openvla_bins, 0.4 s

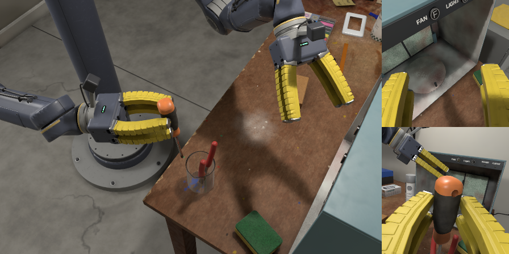R -41 -19 683, 99 -1 -16, -9 81 -58, 31. L 243 -29 667, 30 95 -4, -94 29 -17, 89. Camera 819, -4 -58 -82

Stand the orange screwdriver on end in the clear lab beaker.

146 150 156 128 129 128 40 128 128 128 128 128 128 204
